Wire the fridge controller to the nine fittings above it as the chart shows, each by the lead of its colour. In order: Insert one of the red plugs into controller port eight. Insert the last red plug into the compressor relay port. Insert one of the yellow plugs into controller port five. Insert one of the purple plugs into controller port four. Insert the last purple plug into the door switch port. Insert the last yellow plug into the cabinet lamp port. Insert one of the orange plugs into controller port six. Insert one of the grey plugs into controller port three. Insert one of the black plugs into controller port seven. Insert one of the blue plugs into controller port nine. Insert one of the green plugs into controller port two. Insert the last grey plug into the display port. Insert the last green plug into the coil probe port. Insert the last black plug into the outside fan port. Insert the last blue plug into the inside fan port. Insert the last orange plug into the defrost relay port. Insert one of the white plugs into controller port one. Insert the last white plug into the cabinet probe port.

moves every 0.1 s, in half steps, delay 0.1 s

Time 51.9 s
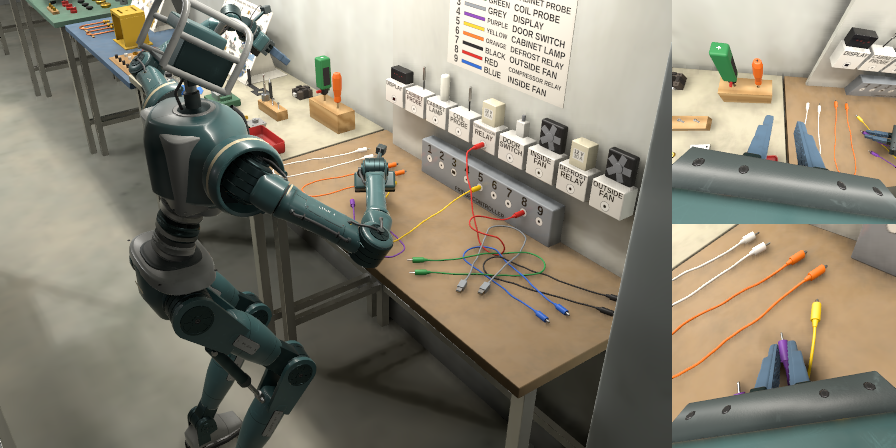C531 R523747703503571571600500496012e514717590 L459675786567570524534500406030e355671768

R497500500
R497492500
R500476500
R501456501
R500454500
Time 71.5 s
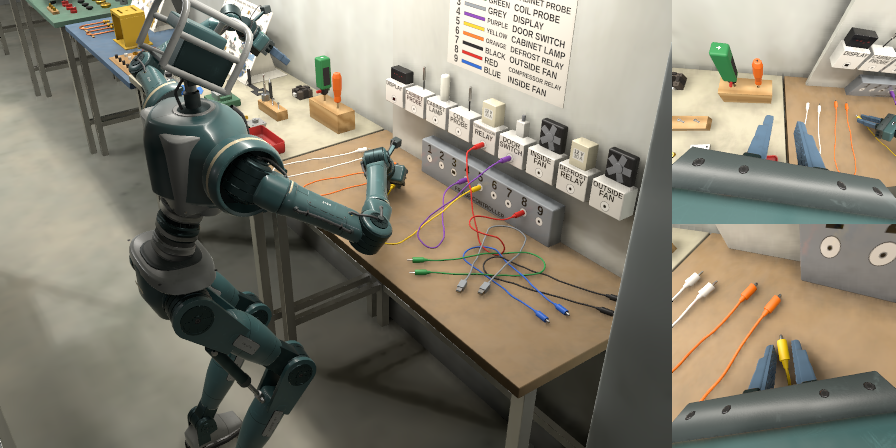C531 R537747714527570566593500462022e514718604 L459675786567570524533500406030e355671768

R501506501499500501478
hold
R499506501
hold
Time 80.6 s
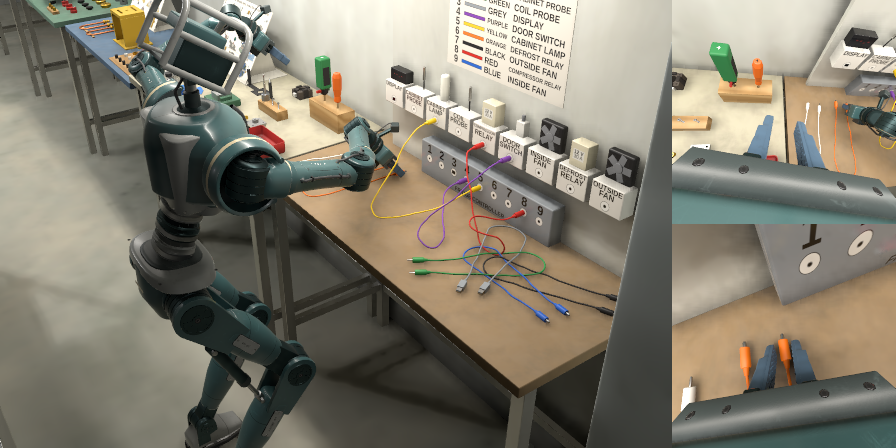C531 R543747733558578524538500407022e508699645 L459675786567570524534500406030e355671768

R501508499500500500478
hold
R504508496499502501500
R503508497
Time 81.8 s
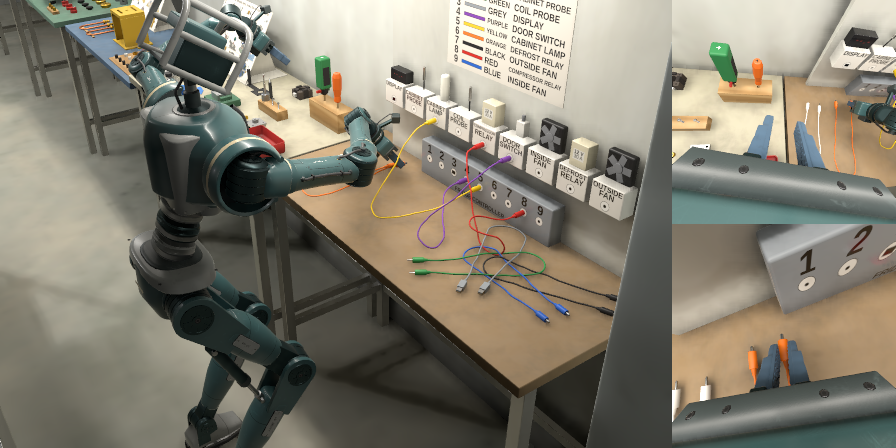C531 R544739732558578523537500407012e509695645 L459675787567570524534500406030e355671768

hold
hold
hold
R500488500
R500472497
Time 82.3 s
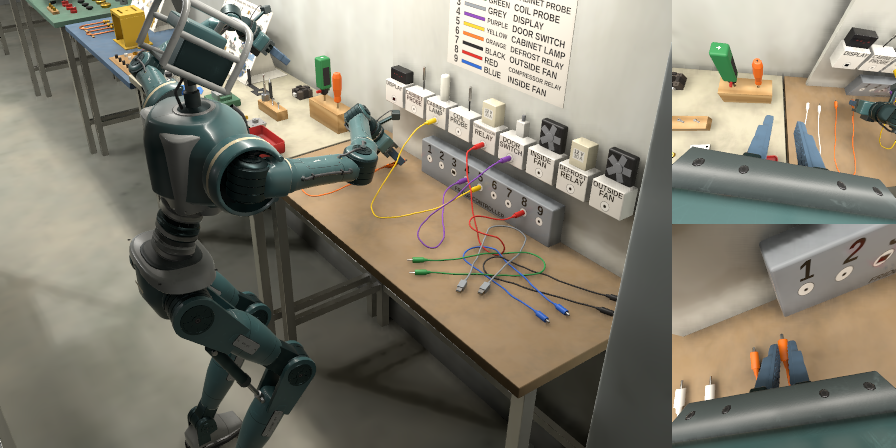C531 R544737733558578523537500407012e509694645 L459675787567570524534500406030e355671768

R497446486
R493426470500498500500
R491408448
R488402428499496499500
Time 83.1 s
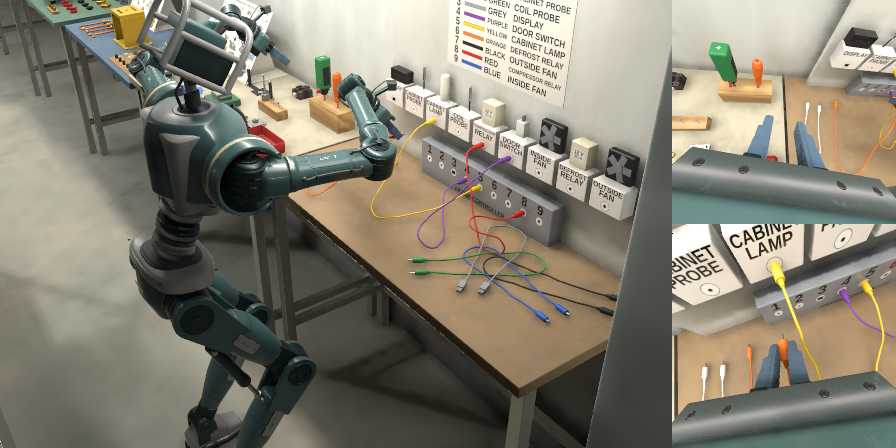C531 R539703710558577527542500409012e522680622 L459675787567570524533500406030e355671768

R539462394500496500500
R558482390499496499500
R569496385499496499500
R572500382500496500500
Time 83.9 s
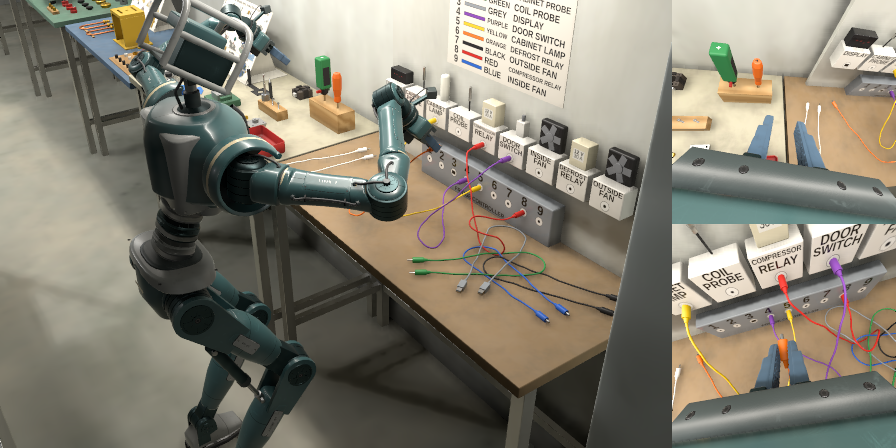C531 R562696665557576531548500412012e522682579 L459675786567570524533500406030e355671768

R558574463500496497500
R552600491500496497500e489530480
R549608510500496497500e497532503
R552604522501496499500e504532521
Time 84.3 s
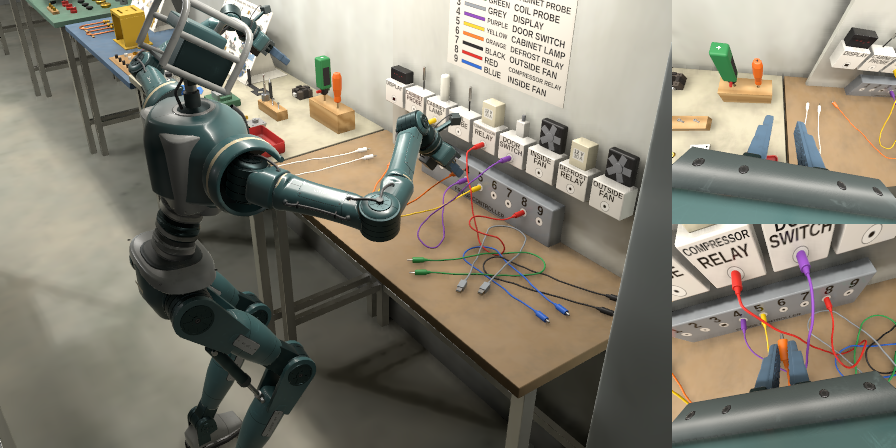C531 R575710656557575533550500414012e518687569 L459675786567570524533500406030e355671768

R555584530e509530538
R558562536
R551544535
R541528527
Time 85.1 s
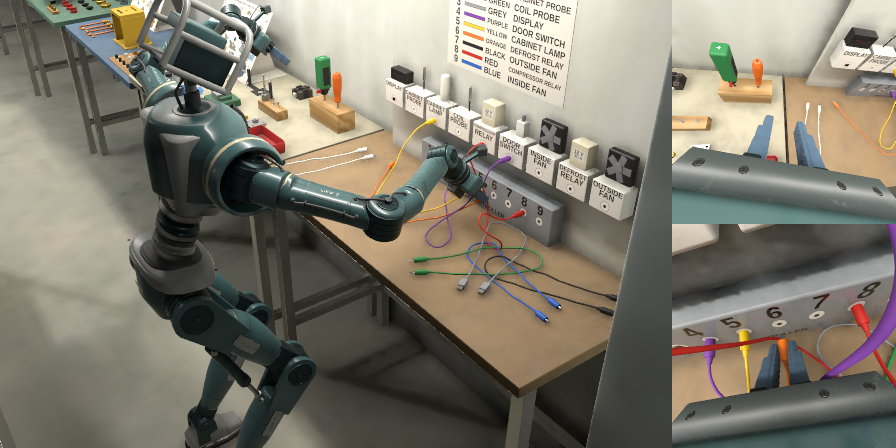C531 R593733665557575535552500414012e521695583 L459675787567570524534500406030e355671768

R500500503
hold
hold
hold
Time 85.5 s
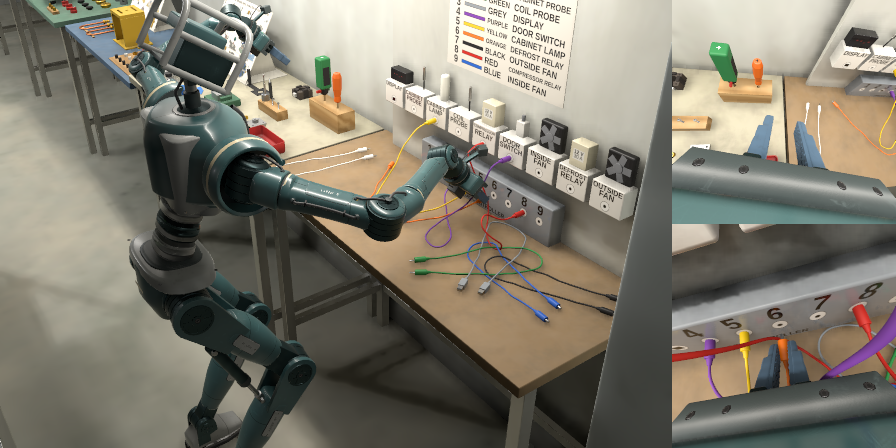C531 R593733665557575534552500414012e521695583 L459675787567570524534500406030e355671768

hold
hold
hold
hold
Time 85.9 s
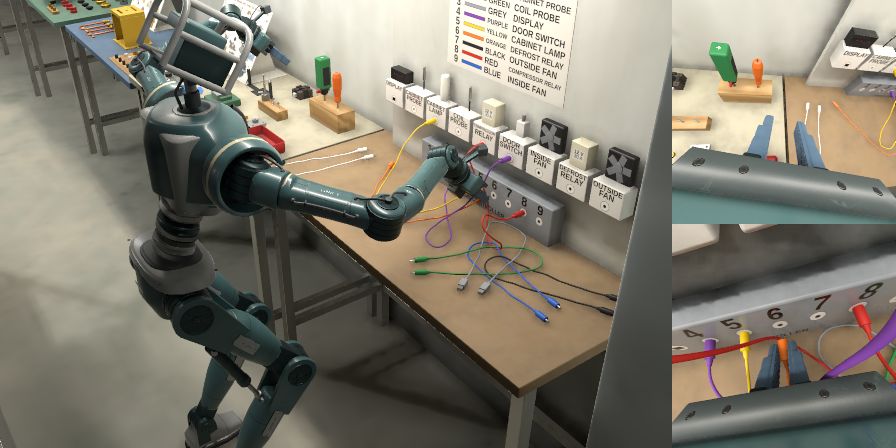C531 R593733665557575534552500414012e521695583 L459675787567570524534500406030e355671768

hold
hold
hold
hold
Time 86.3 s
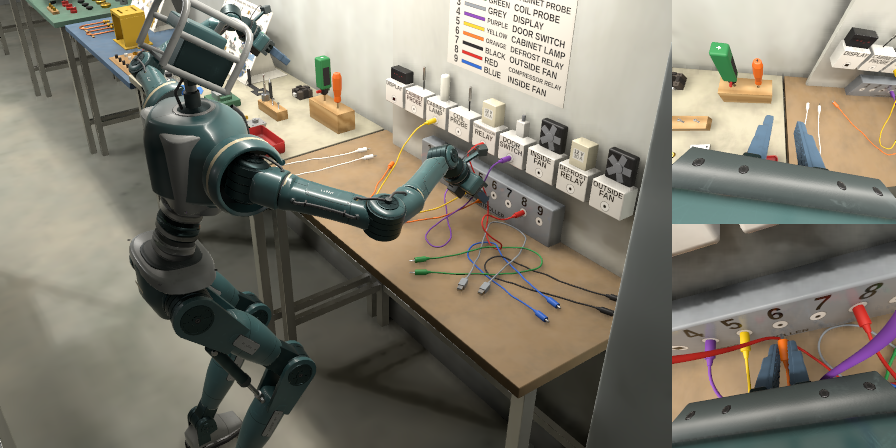C531 R593733665557575535552500414012e521695583 L459675787567570524534500406030e355671768

hold
hold
R508500503499498501500
R515500507
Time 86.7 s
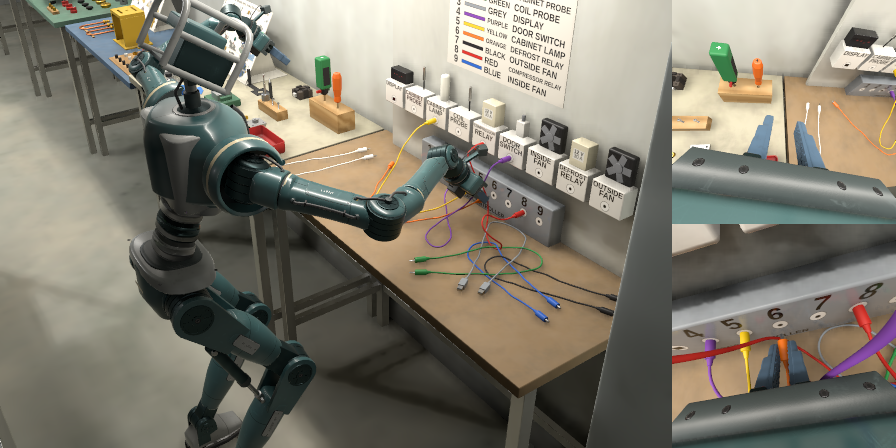C531 R593733665557575535552500414012e521695583 L459675787567570524534500406030e355671768

R517498509
R513498507
R513500507
R514500509
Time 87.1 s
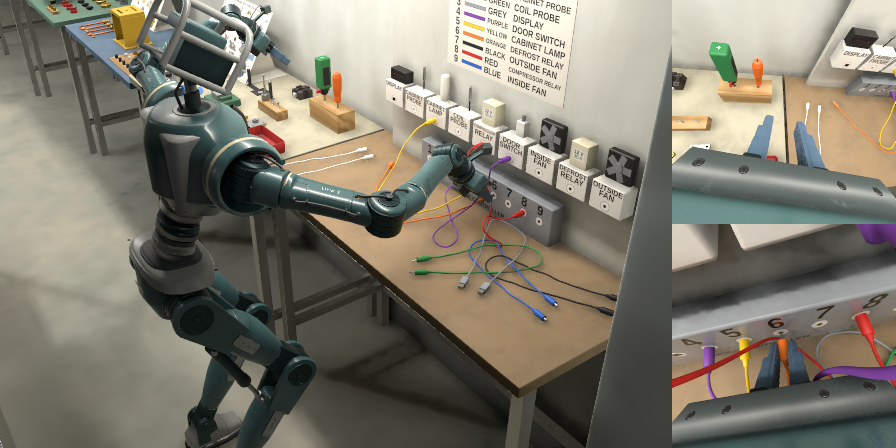C531 R596733667556575535553500415012e522695586 L459675787567570524534500406030e355671768

R518498510
R518498510
R517498509
hold
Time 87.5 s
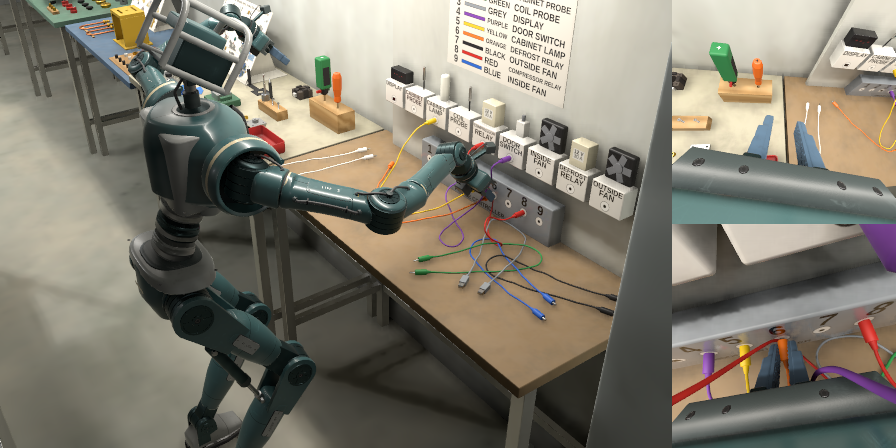C531 R598733668555576534553500415012e523695590 L459675786567570524533500406030e355671768

hold
hold
hold
hold
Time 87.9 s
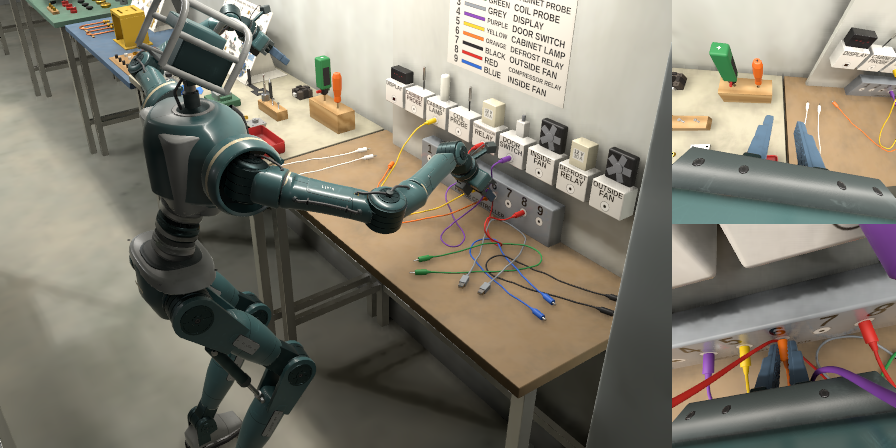C531 R598733668555577534553500415012e523695590 L459675786567570524533500406030e355671768

hold
hold
hold
hold
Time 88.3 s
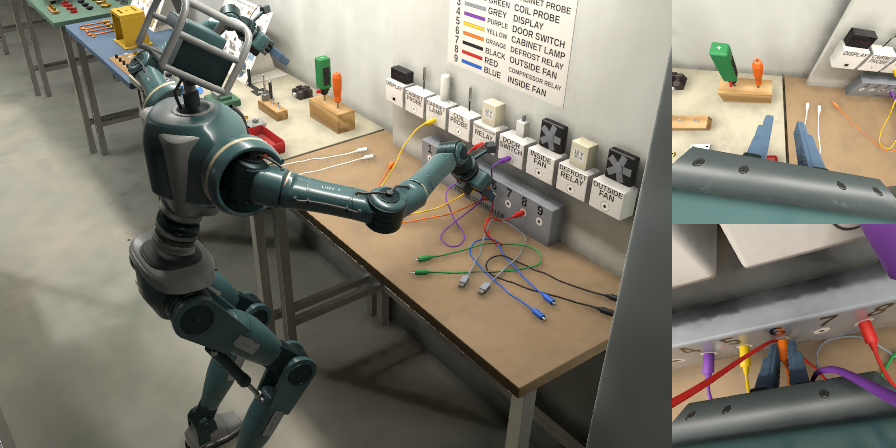C531 R598733668555577534553500415012e523695590 L459675786567570524534500406030e355671768

hold
hold
hold
hold
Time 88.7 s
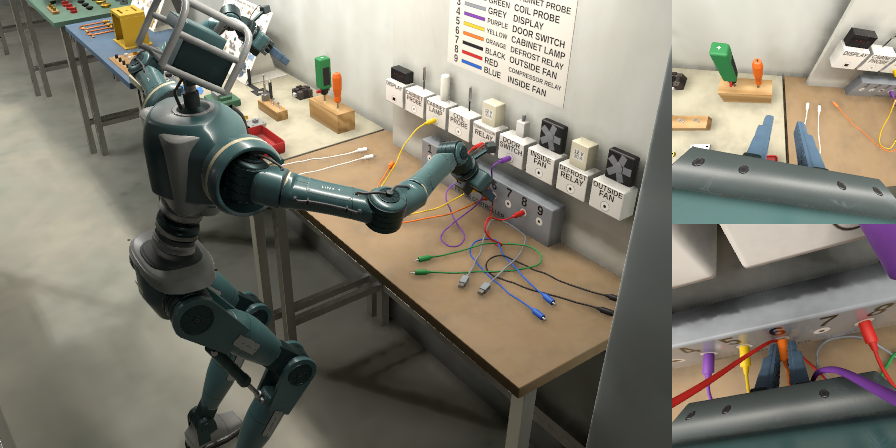C531 R598733668555577534553500415012e523695590 L459675786567570524534500406030e355671768

hold
hold
R507500504
R504500501504502496515
R501498501503502497506
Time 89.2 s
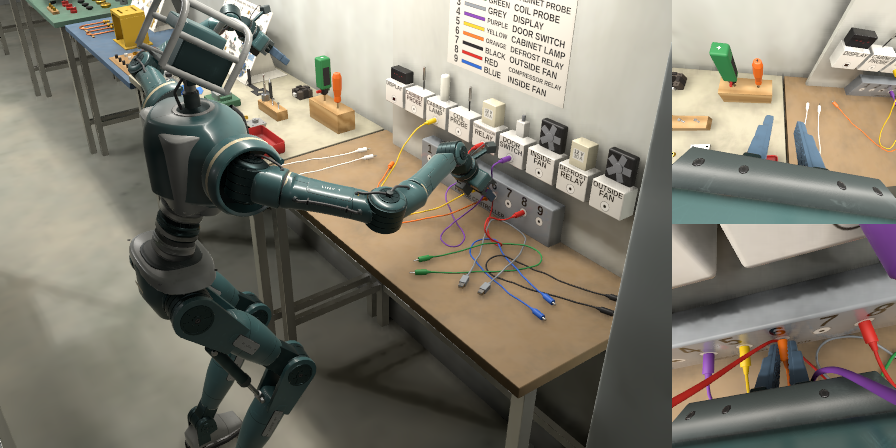C531 R598733668555576534553500415012e523695589 L459675786567570524534500406030e355671768

hold
hold
hold
R496502496
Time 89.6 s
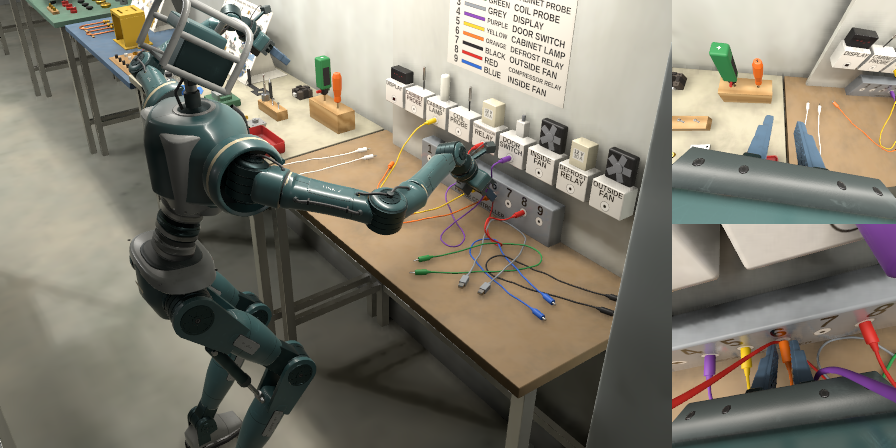C531 R598733668556575534552500415018e523695589 L459675787567570524534500406030e355671768

R494502494
R496500496
hold
hold
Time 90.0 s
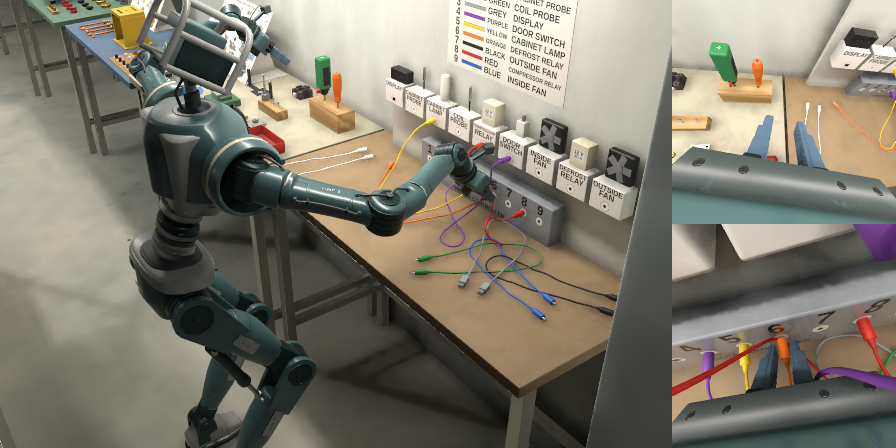C531 R597733668556575534552500415018e522695588 L459675787567570524534500406030e355671768

R500500500500500500482
hold
hold
hold
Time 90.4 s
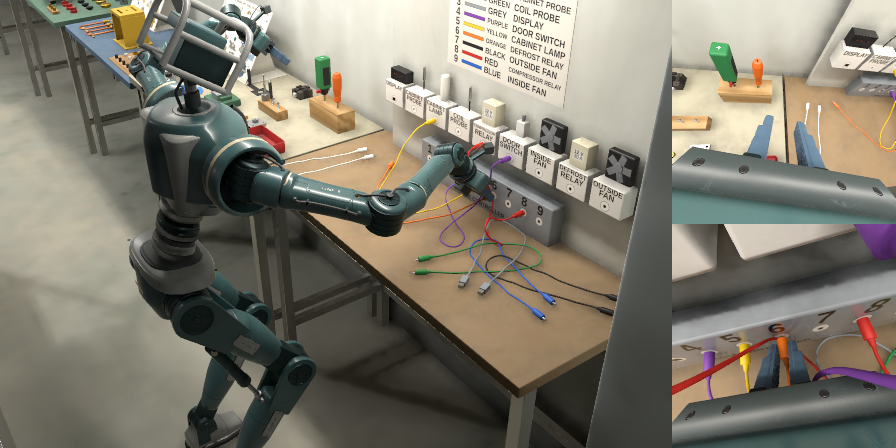C531 R597733668556575534552500415013e522695588 L459675787567570524534500406030e355671768

hold
R501500501
R503500503
R507500504
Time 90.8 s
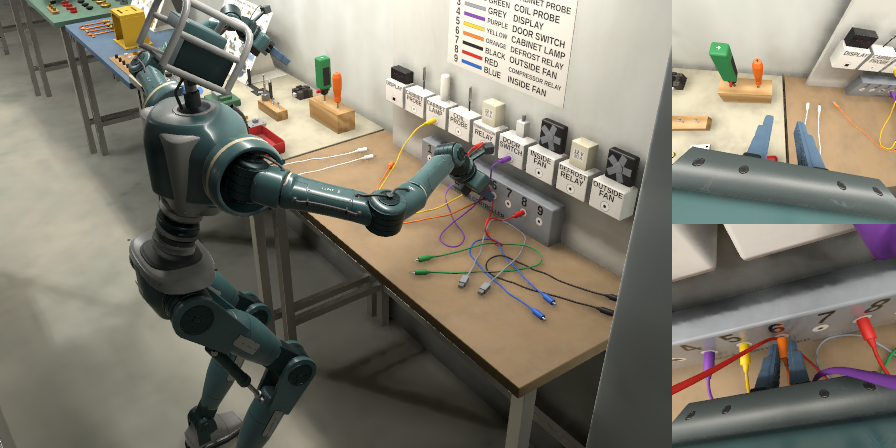C531 R597733668556575534552500415012e522695588 L459675787567570524534500406030e355671768

R508500506
R510500507
hold
hold
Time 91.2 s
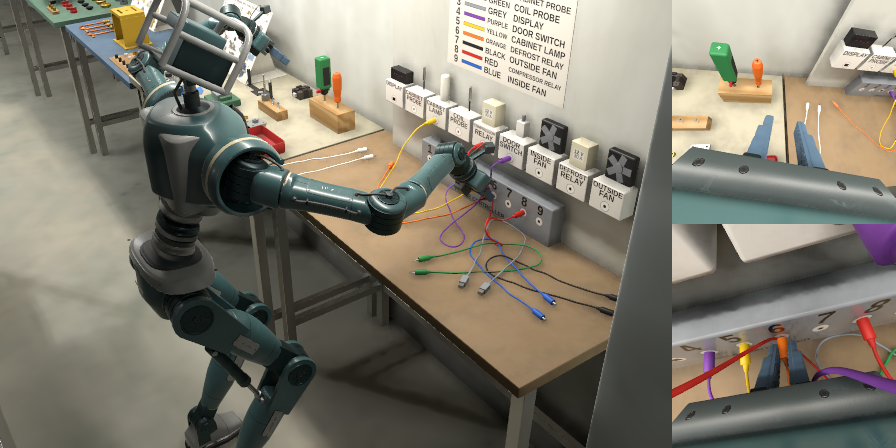C531 R597733668556576534552500415012e522695589 L459675786567570524533500406030e355671768

R506500503
R501500501
R501500501
R501500501
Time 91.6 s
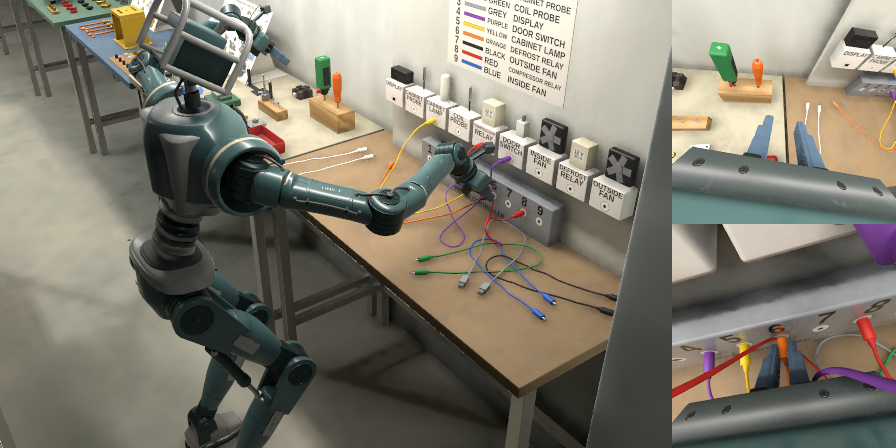C531 R597733668556575534552500415012e522695588 L459675787567570524534500406030e355671768

hold
hold
R493500496
R485500490
R475500486
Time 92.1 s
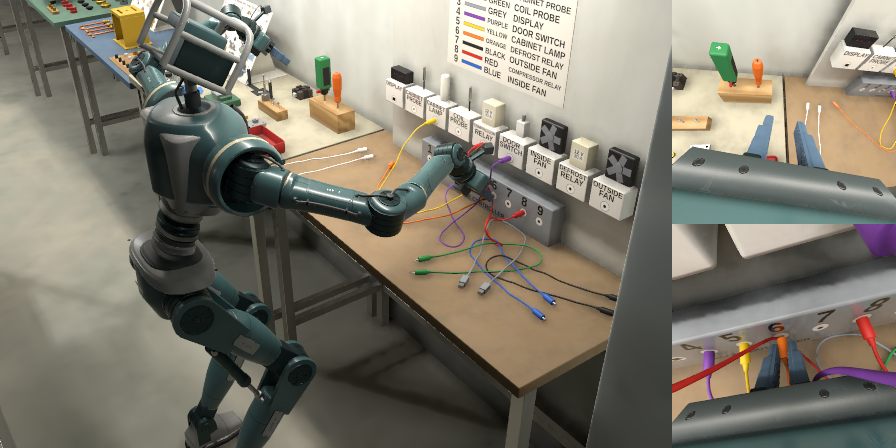C531 R596733667557575535552500415012e522695586 L459675787567570524534500406030e355671768

R471498481
R480492483
R492484483
R502476484
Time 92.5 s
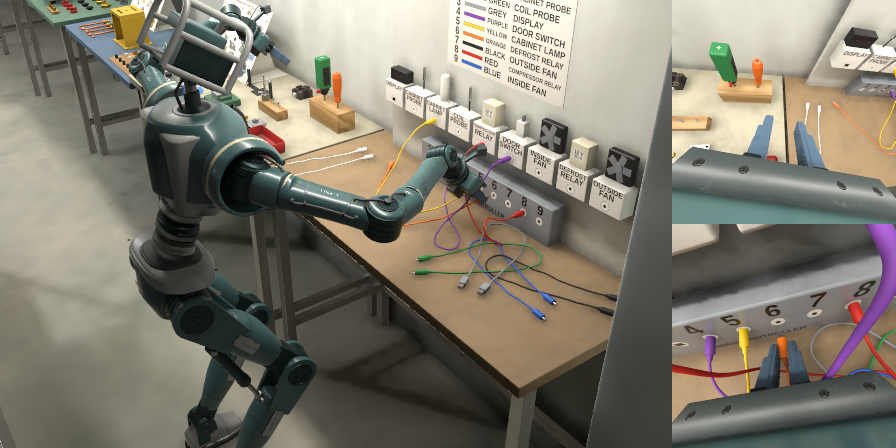C531 R592731663557575534552500415012e521695581 L459675787567570524533500406030e355671768

R509474489
R514484500
R517496509
R510506513
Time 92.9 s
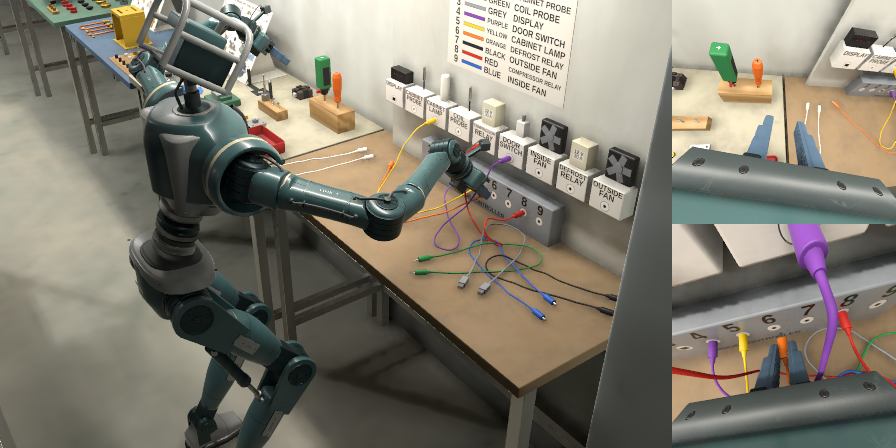C531 R594728662556575534552500415012e521693581 L459675786567570524534500406030e355671768

R501514510
R496518507
R494520508
R494516508
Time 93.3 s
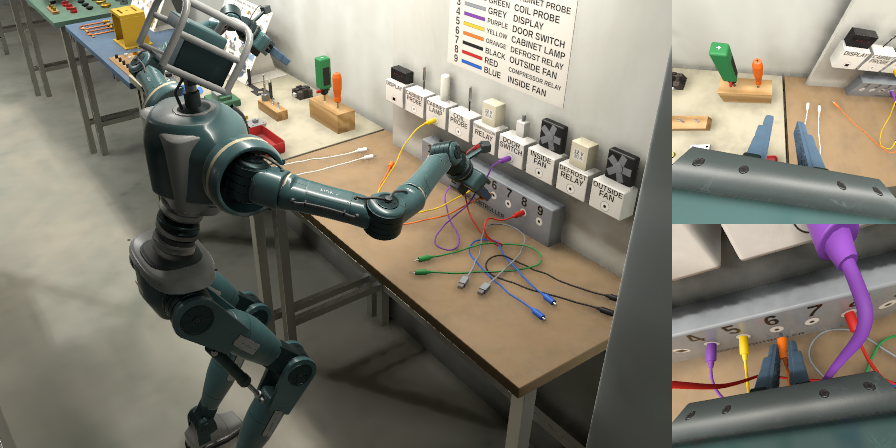C531 R594731664556575534552500415012e522694583 L459675787567570524534500406030e355671768

R496514507
hold
hold
hold
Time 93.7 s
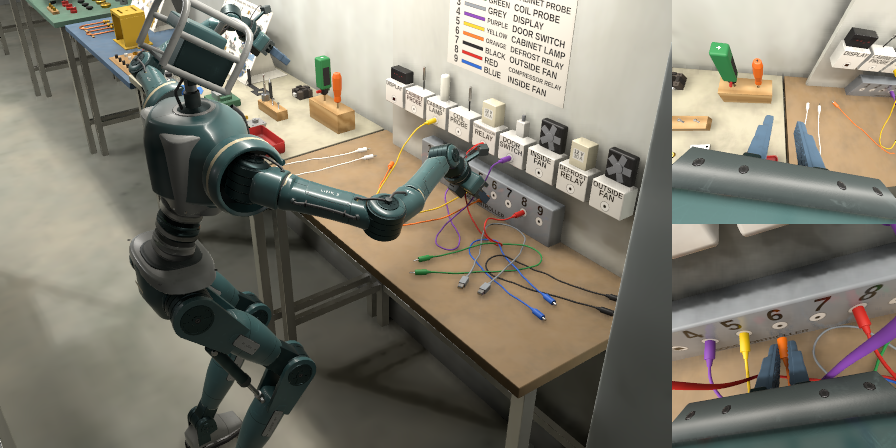C531 R593733665556575534552500415012e521696584 L459675787567570524534500406030e355671768

R503500503501500496500
R506502506504500493500
R508502506
R513500507
R514498509
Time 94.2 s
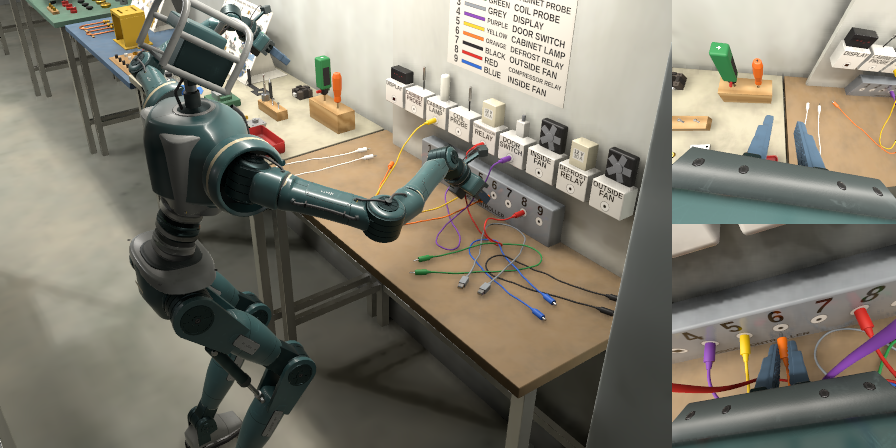C531 R595733666559573536552500415012e521696584 L459675787567570524534500406030e355671768

R513498510
R514500511
R517500512
R513500510501500499500
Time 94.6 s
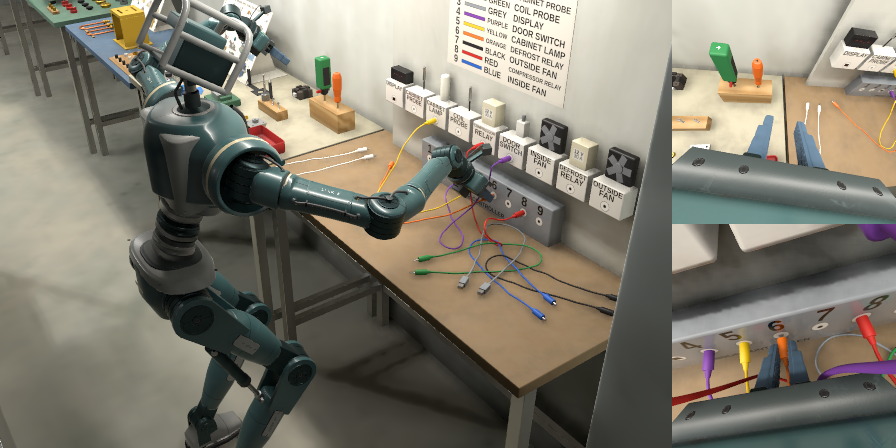C531 R597733668558573535552500414012e522696588 L459675786567570524533500406030e355671768

hold
R507500507
hold
R506500506
R503500503
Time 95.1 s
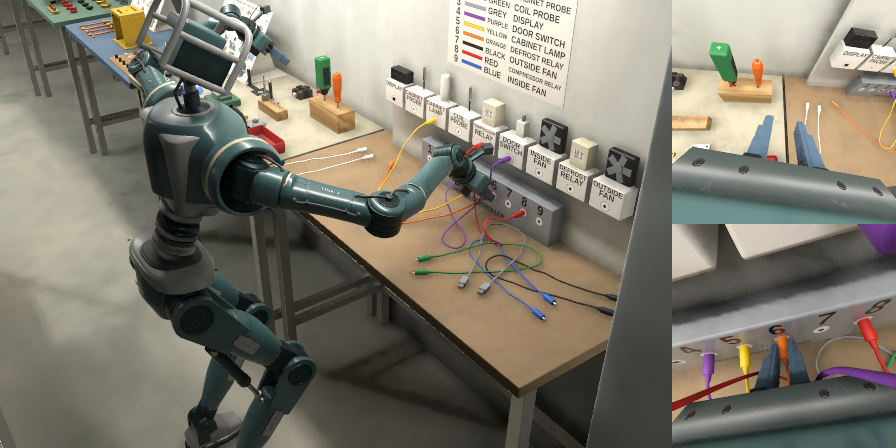C531 R598733668558573535551500414012e522696588 L459675786567570524533500406030e355671768

R497500500
hold
hold
R497500500
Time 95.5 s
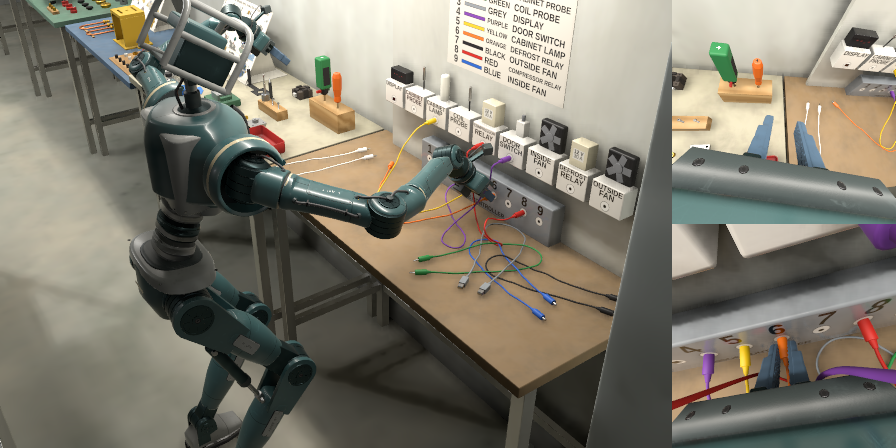C531 R598733668559573535551500414012e522696587 L459675787567570524534500406030e355671768

hold
R497500500500500500515
R497500500500500500513
hold
R499500499
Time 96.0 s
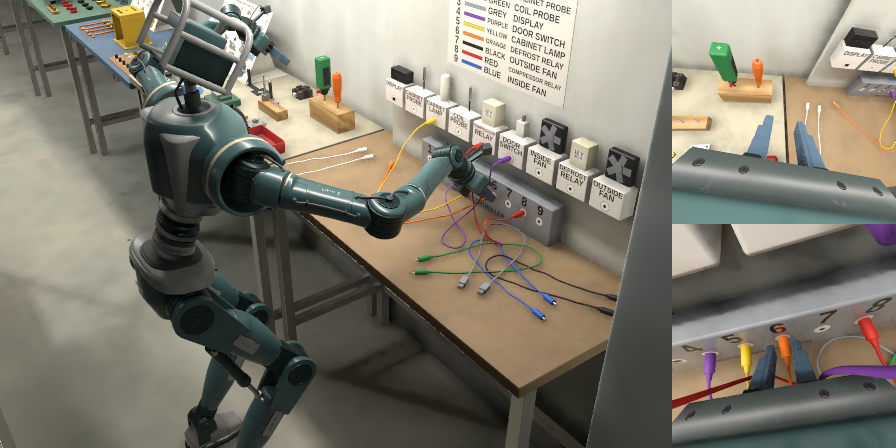C531 R597733668559572536551500414025e522696587 L459675787567570524534500406030e355671768

R499498499
R494492494
R487484490
R471472481
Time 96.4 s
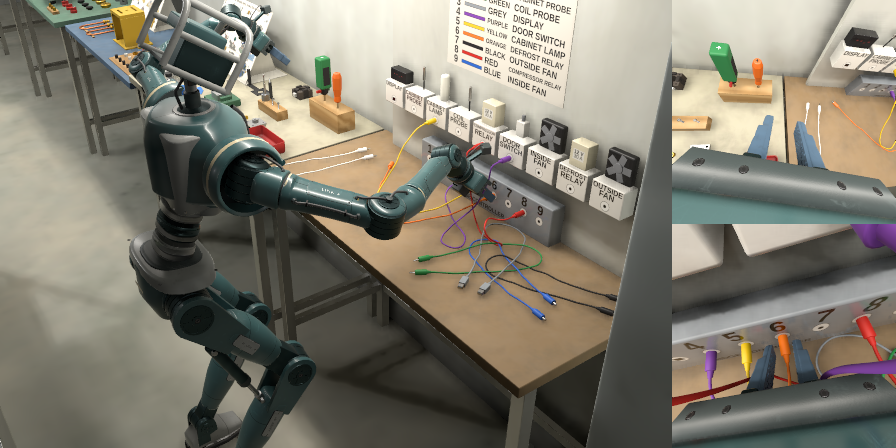C531 R596732667559572535551500414025e522696586 L459675787567570524534500406030e355671768

R452460471
R435448457e487472432
R426438452500498500504
R430418454500494500500
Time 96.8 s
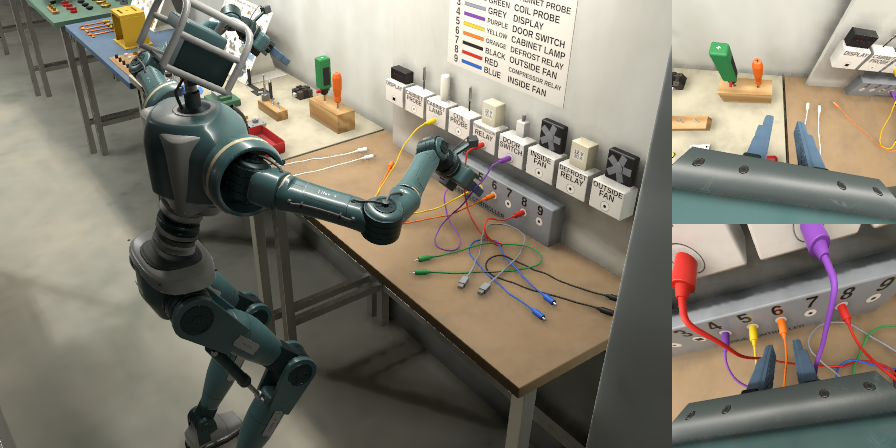C531 R583721659559572536552500414029e519691572 L459675787567570524533500406030e355672768

R441404460500490500500
R452400460500486500500
R458406451500486500500
R458428429501486501500
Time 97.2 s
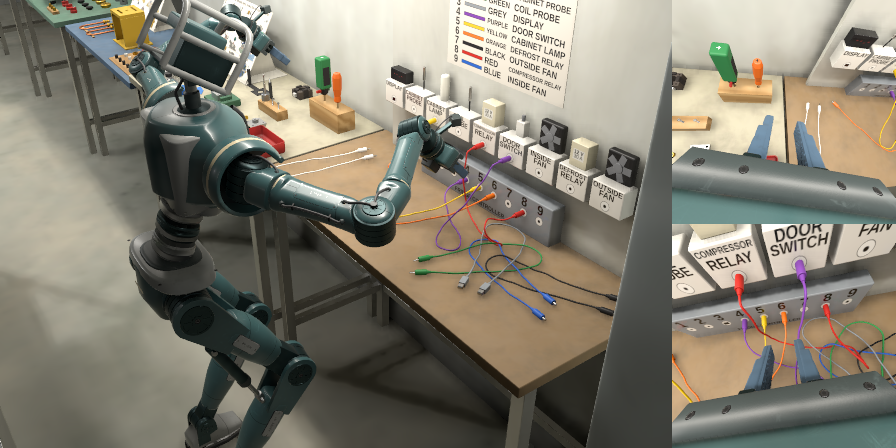C531 R572700649557571541559499419029e514684560 L459675787567570524533500406030e355671768

R459454409501484501500
R460464402500484500500
R461464409500486500500
R470468435500490500500
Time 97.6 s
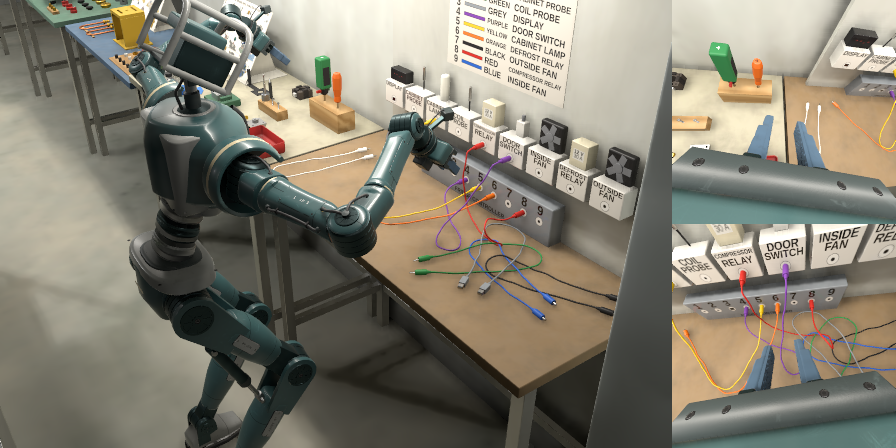C531 R564692632553571547566500425029e504680547 L459675786567570524533500406030e355671768

R481474460500494500500
R492486483
hold
hold
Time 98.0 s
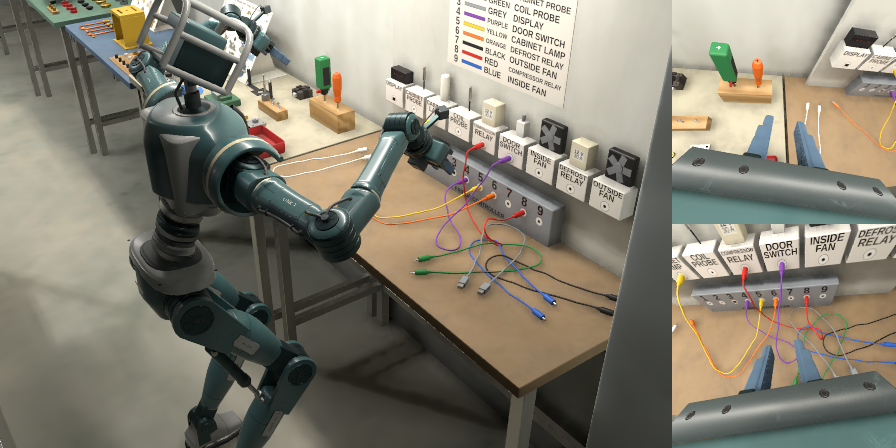C531 R560688625551571549569500428029e495677539 L459675787567570524534500406030e355671768

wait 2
B500498500
B501495500
B501492500
B502489500
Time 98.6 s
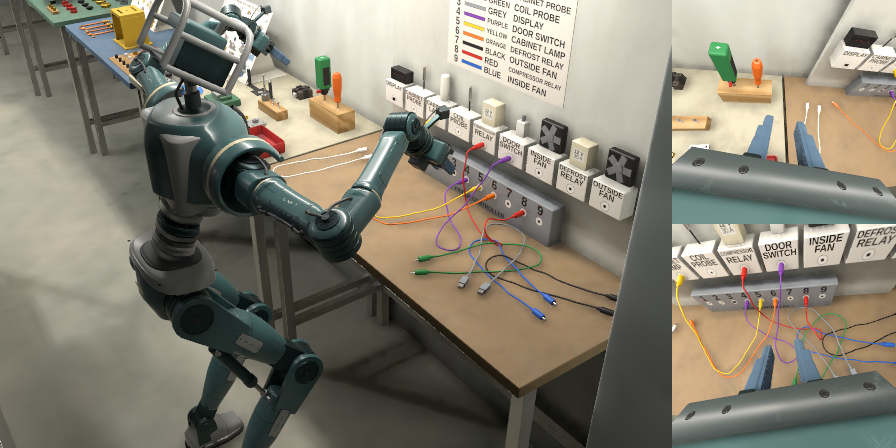C531 R560688624551571548569500428029e496677538 L459675786567570524534500406030e356671767

B502485500
B502482500
B503479500
B503476500
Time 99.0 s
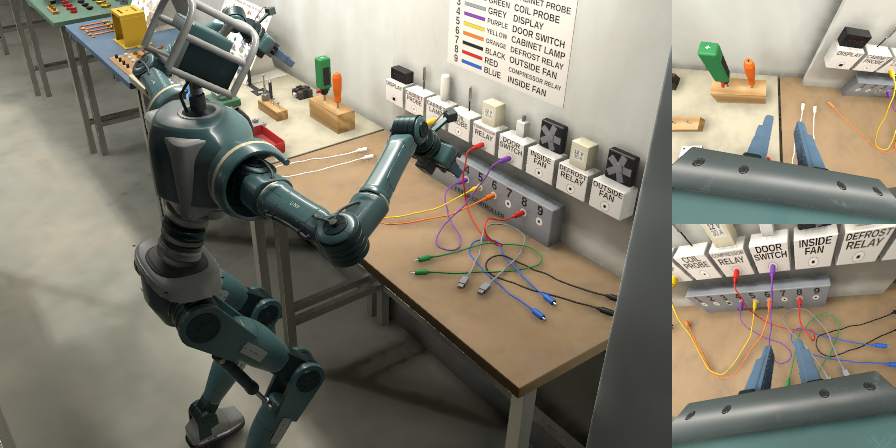C531 R565688619551571548569500428029e501677532 L464675780567570524533500406030e361671761

B503474500
B504472500
B504469500
B505467500
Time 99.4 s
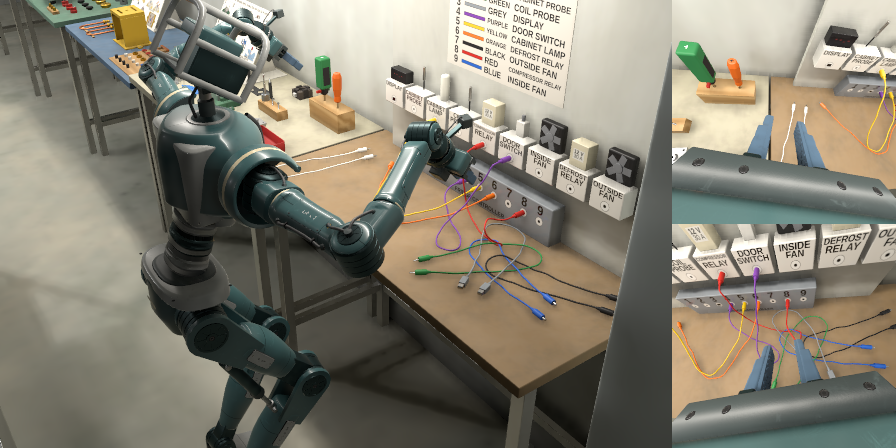C531 R572688610551571548569500428029e509677522 L471675771567570524534500406030e369671751

B505465500
B505464501
B505462501
B505461500
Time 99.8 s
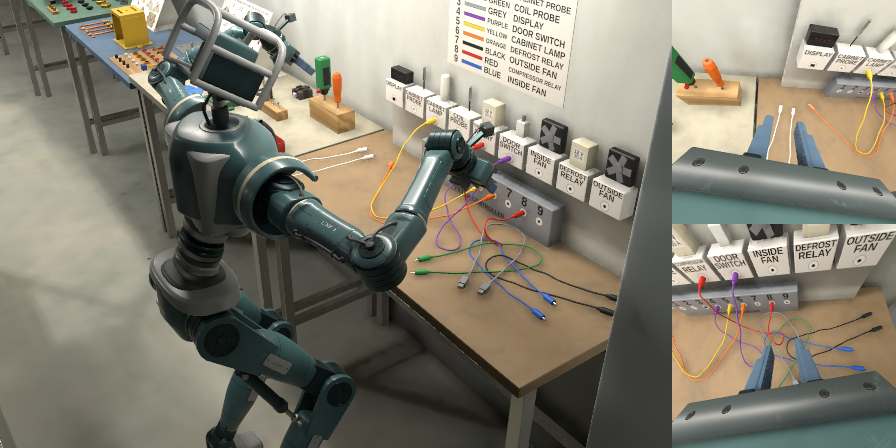C531 R581688599551571548569500428029e516677514 L480675761567570524534500406030e376671742

B505461500
B505461500
B505461500
B505461500
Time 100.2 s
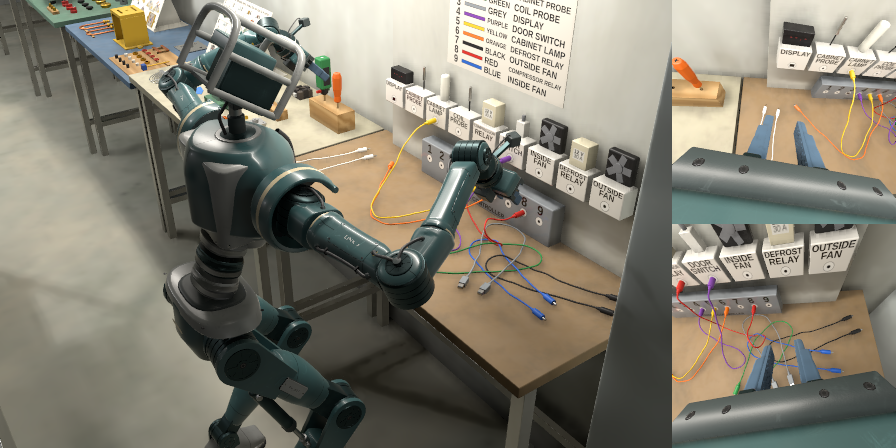C531 R592688586551571549569500428029e527677500 L490675748567570524534500406030e387671729

B505460500
B505461500
B505463500
B505465500
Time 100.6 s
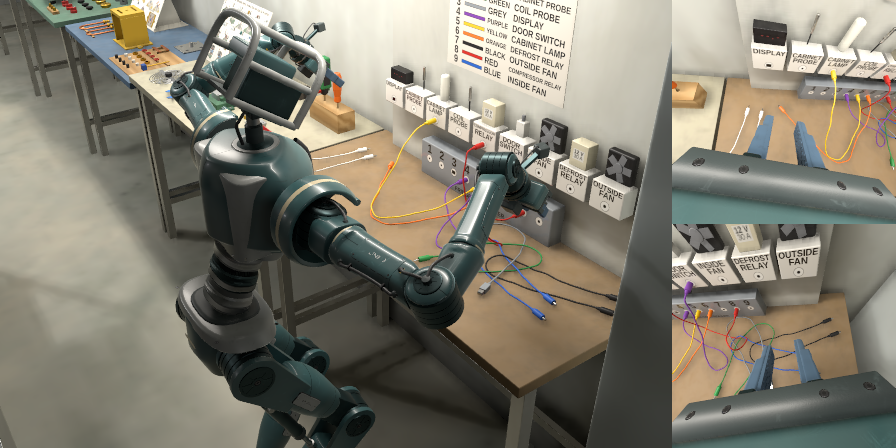C531 R602688573551571549569500428029e538677487 L501675734567570524534500406030e397671716

B505466500
B505468500
B504470500
B503472500
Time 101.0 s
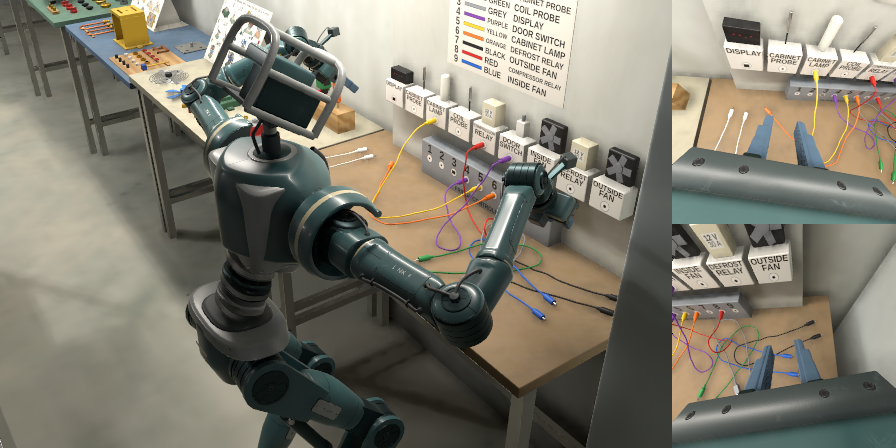C531 R613688560551571549569500428029e549677473 L512675722567570524534500406030e409671702

B503474500
B503477500
B503480500
B502484500
